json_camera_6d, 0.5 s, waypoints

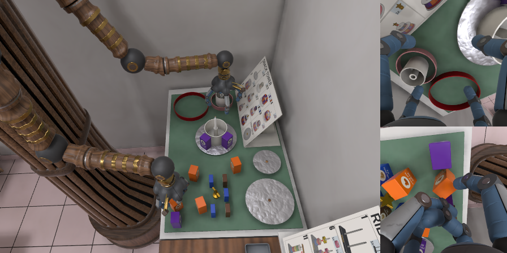R -68 314 1109, 9 60 79, -64 -57 51, 0, tips 0 20 149, 38 0 179, 0 -23 110, -38 0 179. L 185 -140 1402, 9 60 79, 13 78 -61, 136, tips 0 78 178, 78 0 179, 0 -78 179, -78 0 179. Base. Camera 1195, -9 -60 -79
{"right": {"position": [-0.068, 0.314, 1.109], "rotation": [-0.763, 0.555, -0.331, -0.639, -0.574, 0.511], "gripper": 0.000, "thumb": [0.000, 0.020, 0.149], "index": [0.038, 0.000, 0.179], "middle": [0.000, -0.023, 0.110], "ring": [-0.038, 0.000, 0.179]}, "left": {"position": [0.185, -0.140, 1.402], "rotation": [0.987, -0.158, 0.007, 0.129, 0.782, -0.609], "gripper": 0.136, "thumb": [0.000, 0.078, 0.178], "index": [0.078, 0.000, 0.179], "middle": [0.000, -0.078, 0.179], "ring": [-0.078, 0.000, 0.179]}, "base": [0.000, 0.000, 0.000]}

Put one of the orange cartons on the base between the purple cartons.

{"right": {"position": [-0.065, 0.331, 1.134], "rotation": [-0.758, 0.559, -0.337, -0.646, -0.570, 0.507], "gripper": 0.000, "thumb": [0.000, 0.028, 0.139], "index": [0.038, 0.000, 0.179], "middle": [0.000, -0.026, 0.114], "ring": [-0.037, 0.000, 0.179]}, "left": {"position": [0.185, -0.140, 1.402], "rotation": [0.987, -0.158, 0.006, 0.129, 0.783, -0.609], "gripper": 0.137, "thumb": [0.000, 0.078, 0.178], "index": [0.078, 0.000, 0.179], "middle": [0.000, -0.078, 0.179], "ring": [-0.078, 0.000, 0.179]}, "base": [0.000, 0.000, 0.000]}
